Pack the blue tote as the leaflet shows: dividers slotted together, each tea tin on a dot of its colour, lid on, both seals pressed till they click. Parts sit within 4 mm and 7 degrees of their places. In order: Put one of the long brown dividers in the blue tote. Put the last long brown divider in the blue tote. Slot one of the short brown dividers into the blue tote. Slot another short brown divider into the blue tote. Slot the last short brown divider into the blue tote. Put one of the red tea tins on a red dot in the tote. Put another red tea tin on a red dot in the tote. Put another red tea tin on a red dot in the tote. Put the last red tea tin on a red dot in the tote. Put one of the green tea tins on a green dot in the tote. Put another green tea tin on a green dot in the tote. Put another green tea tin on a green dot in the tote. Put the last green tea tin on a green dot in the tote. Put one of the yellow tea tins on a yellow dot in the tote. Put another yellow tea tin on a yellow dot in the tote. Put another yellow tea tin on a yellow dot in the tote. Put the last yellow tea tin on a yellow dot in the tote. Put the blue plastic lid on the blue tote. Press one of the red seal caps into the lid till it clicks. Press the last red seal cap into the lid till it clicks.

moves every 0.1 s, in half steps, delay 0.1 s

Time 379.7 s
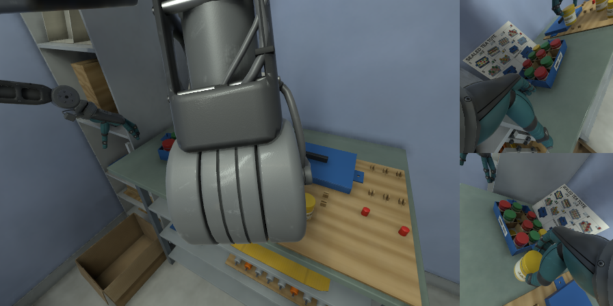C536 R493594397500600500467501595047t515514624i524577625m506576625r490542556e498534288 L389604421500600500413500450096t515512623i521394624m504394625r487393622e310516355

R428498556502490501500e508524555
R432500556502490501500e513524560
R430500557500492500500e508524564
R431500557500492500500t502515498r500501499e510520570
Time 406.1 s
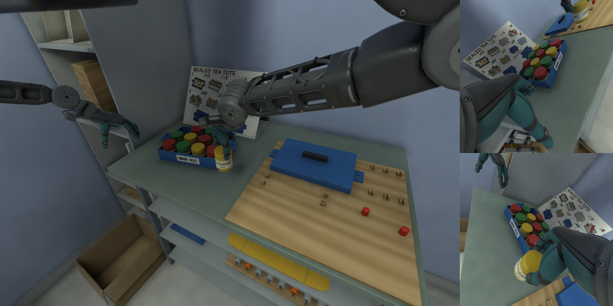C536 R486593388500600500468501595047t515515625i524578625m507577625r490542556e555509307 L389604421500600500413500450096t515512623i521394624m504394625r487393622e310516355

R456498574500496500500
R455498576502496501500e470548561
R455498576502496501500
R457500577500496500500
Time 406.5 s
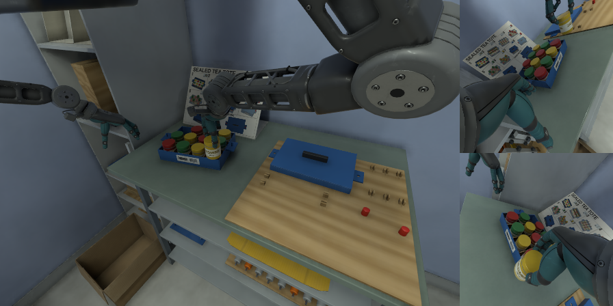C536 R477593404500600500465500594047t515515625i524578625m507577625r490542556e548520320 L389604421500600500413500450096t515512623i521394624m504394625r487393622e310516355

R455500576500496500500
R455500576
R456498574500496500500
R456498574
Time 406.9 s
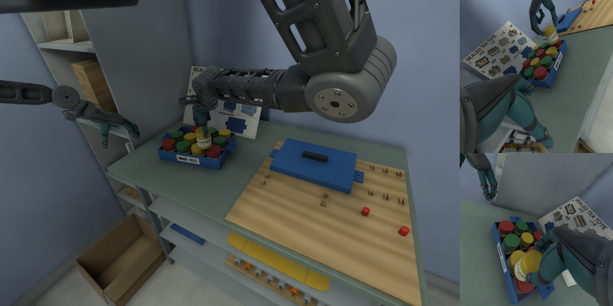C536 R467594420500600500462501593047t515515625i524578625m507577625r490542556e539528334 L389604421500600500413500450096t515512623i521394624m504394625r487393622e310516355

R457498577500496500500
R455498576502496501500
R454496575502496501500
R454498575
